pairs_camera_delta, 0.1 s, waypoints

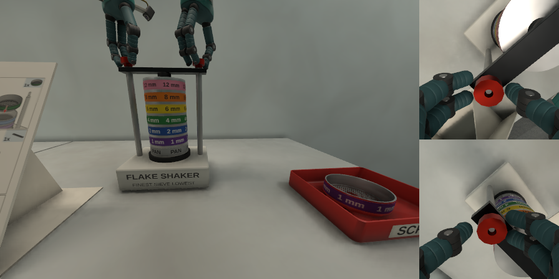R -26 -195 346, 0 97 24, -56 20 -80, 33, tips 0 -26 146, 12 25 147, -12 25 147. L -194 -191 333, 2 96 27, 75 16 -64, 32, tips 0 25 145, 12 -24 146, -12 -24 147. Base. Head -16 14. Camera 199, 0 -97 -25

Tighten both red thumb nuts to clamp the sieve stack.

R: position x=+0 y=+0 z=+0 rotation rx=+0.1 ry=-14.5 rz=-3.7 grip=+1 thumb thumb_x=+0 thumb_y=+0 thumb_z=+0 index index_x=+0 index_y=+0 index_z=+0 middle middle_x=+0 middle_y=+0 middle_z=+0 | L: position x=+0 y=+0 z=+0 rotation rx=-0.2 ry=-14.4 rz=-4.0 grip=-1 thumb thumb_x=+0 thumb_y=-1 thumb_z=+0 index index_x=+0 index_y=+0 index_z=+0 middle middle_x=+0 middle_y=+0 middle_z=+0 | base forward=-1 left=+1 turn_left=+0.0 | head pan=+0.1 tilt=+0.0
